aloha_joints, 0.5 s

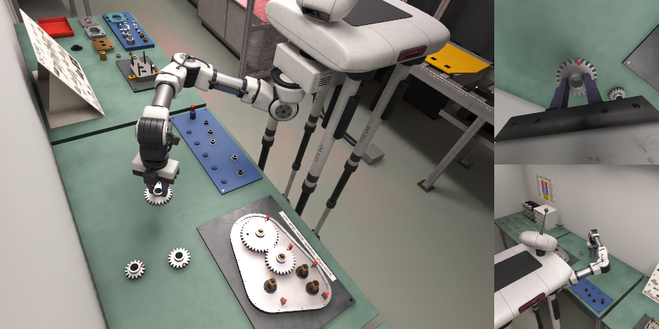R joints 35 104 -83 93 -76 96 13, 758 117 102, 1 -2 -100, -72 69 -2, 29. Torso joints 574. Base. Camera 922 681 832, -44 -53 -72, -84 53 13
[0.607, 1.823, -1.456, 1.619, -1.327, 1.682, 0.231, 0.26, 0.574, 0.000, 0.000, 0.000]

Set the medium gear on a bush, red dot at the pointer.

[0.324, 1.924, -1.537, 1.638, -1.229, 1.588, 1.300, 0.01, 0.574, 0.000, 0.000, 0.000]
